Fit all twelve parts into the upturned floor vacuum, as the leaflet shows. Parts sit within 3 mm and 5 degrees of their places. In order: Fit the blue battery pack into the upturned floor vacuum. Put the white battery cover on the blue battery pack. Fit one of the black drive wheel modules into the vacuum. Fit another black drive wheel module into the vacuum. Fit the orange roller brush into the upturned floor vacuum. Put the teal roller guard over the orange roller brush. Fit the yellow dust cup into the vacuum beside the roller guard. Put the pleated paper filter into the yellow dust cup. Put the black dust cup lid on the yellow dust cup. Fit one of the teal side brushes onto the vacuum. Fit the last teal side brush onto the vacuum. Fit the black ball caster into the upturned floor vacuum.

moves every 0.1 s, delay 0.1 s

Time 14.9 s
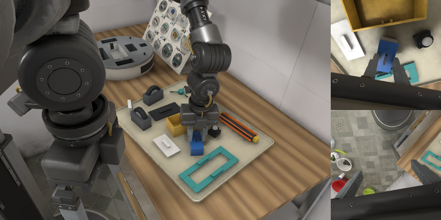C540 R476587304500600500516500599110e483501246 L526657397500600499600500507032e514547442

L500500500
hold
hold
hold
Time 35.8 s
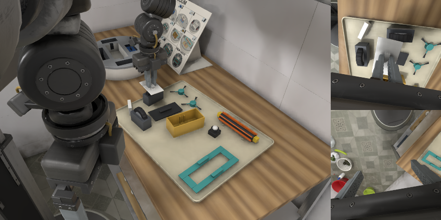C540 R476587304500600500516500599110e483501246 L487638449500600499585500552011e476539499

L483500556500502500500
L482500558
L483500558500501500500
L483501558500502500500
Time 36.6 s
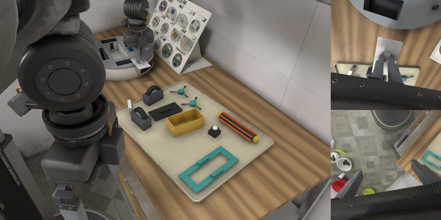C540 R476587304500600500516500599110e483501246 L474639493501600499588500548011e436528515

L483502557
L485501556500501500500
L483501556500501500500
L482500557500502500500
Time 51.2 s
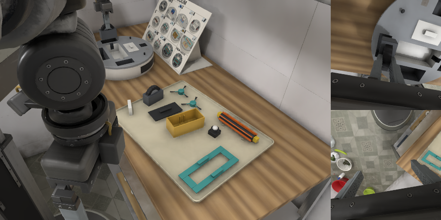C540 R476587304500600500516500599110e482501246 L430631561500600499546499411016e409524514

L500507502
L500503499
hold
L500499499
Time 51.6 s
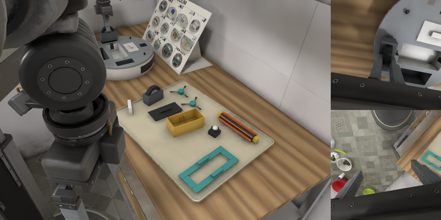C540 R476587304500600500516500599110e482502246 L429636563500600500544500410016e411527515

hold
hold
hold
hold
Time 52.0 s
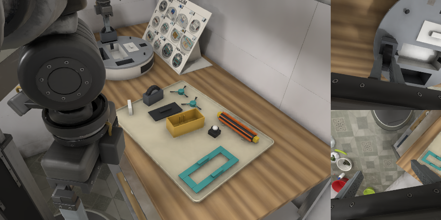C540 R476587304500600500516500599110e482502246 L429636563500600500544500410016e411527515

L499500499
L499501499
L500503499
L501504499
L500505499
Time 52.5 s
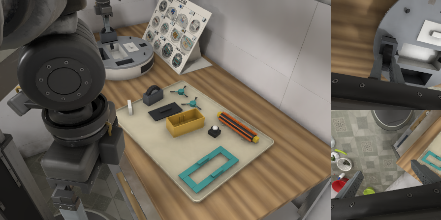C540 R476587304500600500516500599110e482502246 L429637563500600500544500410016e411528515

L500505500
L500505499
L500504500
hold
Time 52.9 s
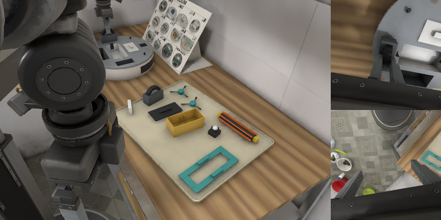C540 R476587304500600500516500599110e482502246 L429639563500600500544500410016e412529515

L500501500499500500500
hold
hold
L499499499
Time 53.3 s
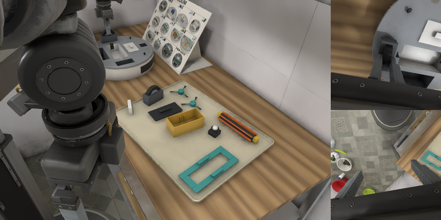C540 R476587304500600500516500599110e482502246 L429640563500600499544499410016e413530515

L499500499
L499503499
L500507499
L500512500
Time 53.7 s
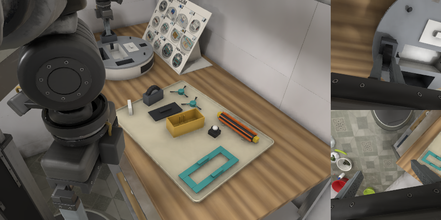C540 R476587304500600500516500599110e482502246 L429641563500600499544499410016e413530515

L501512504502500500500e501516499
L501510507502500500500
L500512502501500500500
L499514498500500500500e490532496
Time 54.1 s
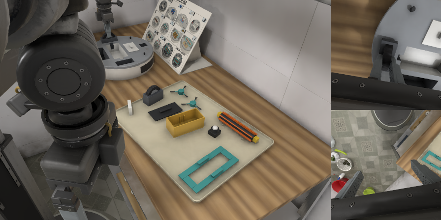C540 R476587304500600500516500599110e483501246 L430644564500600500544500410016e414536515

L499513496499500500500
L499512497
L499510497
L499509497
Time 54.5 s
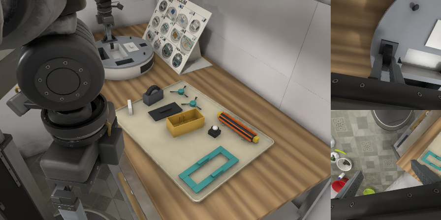C540 R476587304500600500516500599110e482502246 L429648564500600501544501410016e411544513

L498508496
hold
hold
hold
L499503496
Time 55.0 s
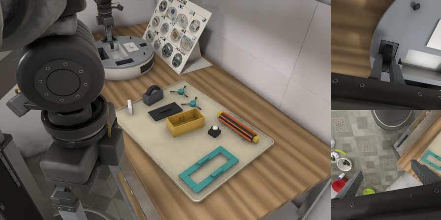C540 R476587304500600500516500599110e482502246 L430648564500600501544501410016e412548513

L499501496
L499498496
L499496496
hold
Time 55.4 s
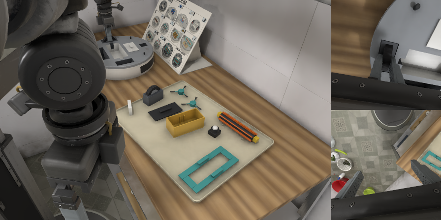C540 R476587304500600500516500599110e482502246 L430648564500600501544501410016e411547513

hold
hold
L499496497499500500526
L500496498
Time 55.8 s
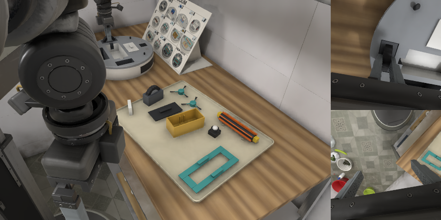C540 R476587304500600500516500599110e482501246 L429648563500600500544500410016e410547513

hold
hold
hold
hold
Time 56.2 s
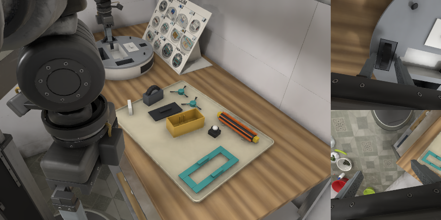C540 R476587304500600500516500599110e482501246 L429647563500600500544500410042e410547513

hold
hold
hold
hold
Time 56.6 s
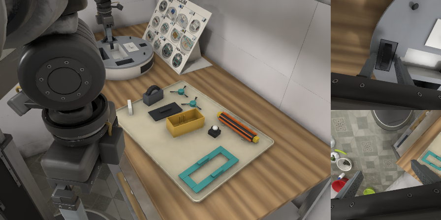C540 R476587304500600500516500599110e482502246 L429647563500600500544500410042e411547513

L500497500
L500492500
L500484500e492492501
L500477499
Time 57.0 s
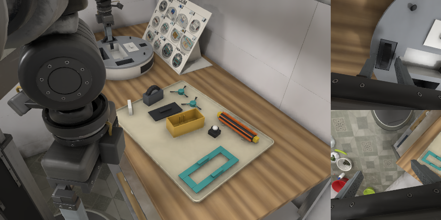C540 R476587304500600500516500599110e482501246 L429646563500600500544500410042e410546513

L502474495
L505475490
L509482482500499500500
L515489475500498500500
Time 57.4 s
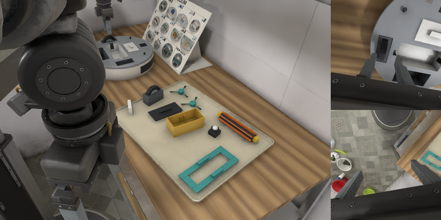C540 R476587304500600500516500599110e482502246 L431636560500600500544500410042e405541513

L520496465500497500500
L524499457499496500500e486498496
L527500452499496500500
L529500451499496500500
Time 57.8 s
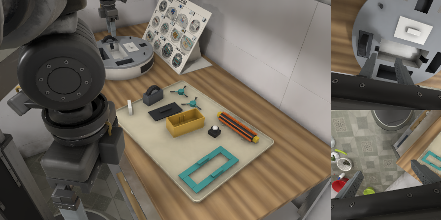C540 R476587304500600500516500599110e482502246 L438635547500600500548500412042e398539511

L531500451500496500500
L531499451500496500500e508497503
L530499450499496500500
L530499449499496500500
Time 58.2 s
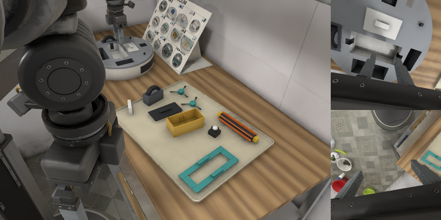C540 R476587304500600500516500599110e482502246 L450634528500600501552501415042e397539511

L530499448499496500500e524494506
L531499448500496500500
L531500448499496500500
L531502449499496499500
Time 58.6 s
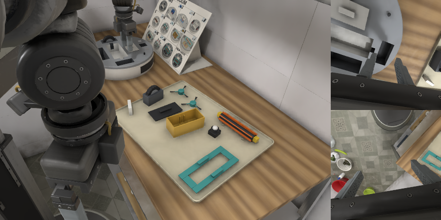C540 R476587304500600500516500599110e482501246 L461634508500600500557500418042e406537514

L529501450499496500500
L529500450500495500500
L529501449500495500500
L528502449500496500500
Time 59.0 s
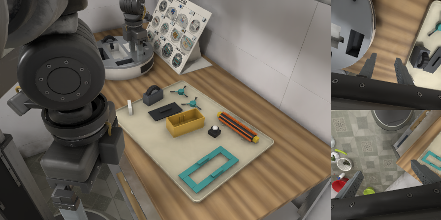C540 R476587304500600500516500599110e482501246 L473635489500600500562500421042e424535515

L528502449499496500500e565495491
L527501452499496500500e560500487
L525501459
L521503465500497500500
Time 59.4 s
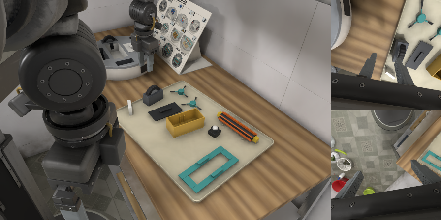C540 R476587304500600500516500599110e482502246 L483635470500600500566500425042e449533512

L515509474e535506486
L510516482
L504522490499499500500
L503524496
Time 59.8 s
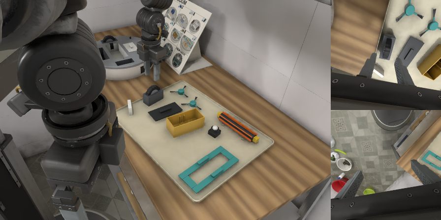C540 R476587304500600500516500599110e482501246 L488640461500600500567501426042e465535506

L501519500
L500512500
L499505500
hold
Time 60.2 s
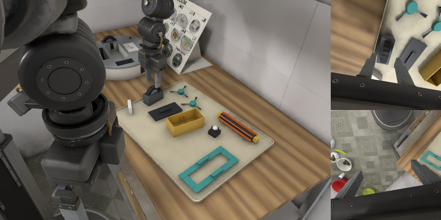C540 R476587304500600500516500599110e482502246 L489646460500600499568500427042e468538504

hold
hold
L499504500
L499508501
L499515501
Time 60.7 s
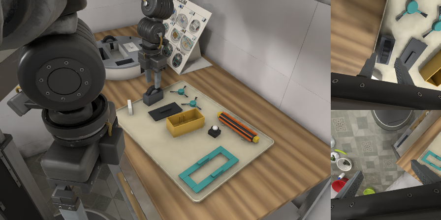C540 R476587304500600500516500599110e482502246 L489647460500600499568500427042e468538504

L500518501
L500517501
L500511501
L500505500
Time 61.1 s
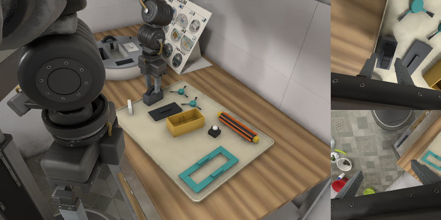C540 R476587304500600500516500599110e482502246 L489652461500600500568500427042e470541503

hold
hold
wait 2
L500500500501500500460
L500500500501500500460
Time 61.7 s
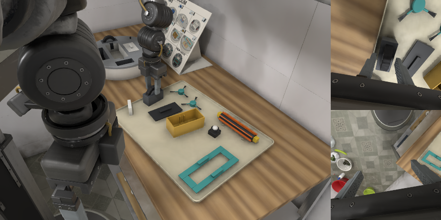C540 R476587304500600500516500599110e482502246 L489654461500600500568500427042e470542503

L500500500500500500460
L500500500500500500466
hold
hold
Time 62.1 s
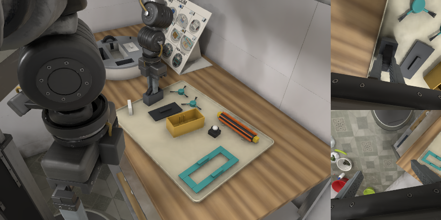C540 R476587304500600500516500599110e482502246 L489654461500600500568500427017e470542502

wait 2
L500497500
L500492500
L500484500
L499476500
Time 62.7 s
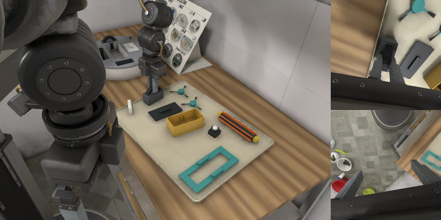C540 R476587304500600500516500599110e482502246 L489653461500600500568500427016e470542503

L498466500
L499460501500501500500
L496460505
L493466510500502500500
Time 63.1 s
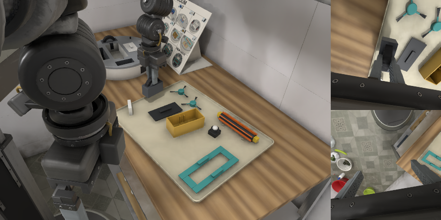C540 R476587304500600500516500599110e482502246 L488642461500600500568500426016e465537506

L487476518500503500500
L483483524500504500500
L476491533500506500500
L472497538500507500500
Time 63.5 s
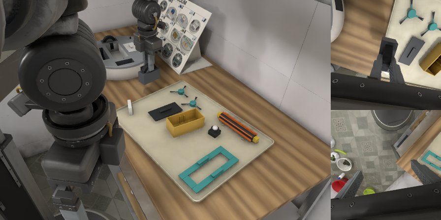C540 R476587304500600500516500599110e482502246 L484632467500600500565500424016e453533511

L470500544500508500500
L470499546500507500500e438499507
L469499547500508500500
L467500546500508500500
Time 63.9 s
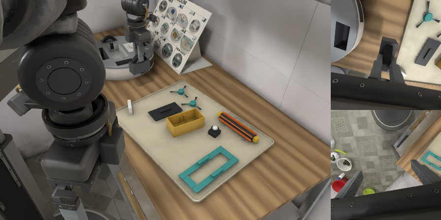C540 R476587304500600500516500599110e482502246 L474631483500600500557500418016e431532515

L468501544501508500500e449498497
L472501541501507500500
L477501534501506500500
L481502528500505500500
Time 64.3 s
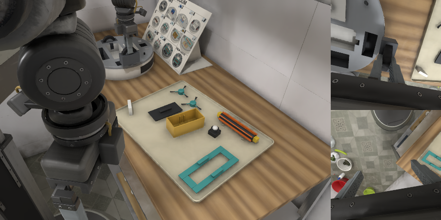C540 R476587304500600500516500599110e481502246 L462631500500600500549500413016e411531515

L486506520
L490510513500502500500e492504498
L495511506
L498509502
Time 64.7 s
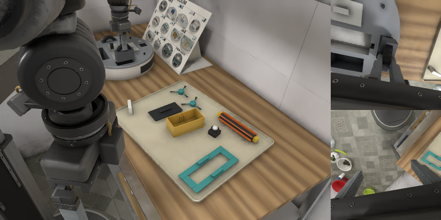C540 R476587304500600500516500599110e481502246 L456633509500600500544499410016e405531514

L500504500
hold
hold
L500499500
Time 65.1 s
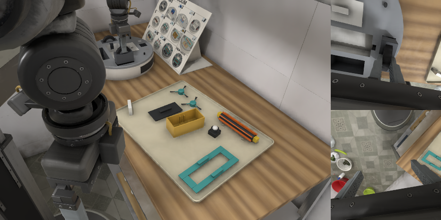C540 R476587304500600500516500599110e481502246 L455636509500600500544500410016e405532514

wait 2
L501499500
L501500499
L501500499
L500502499
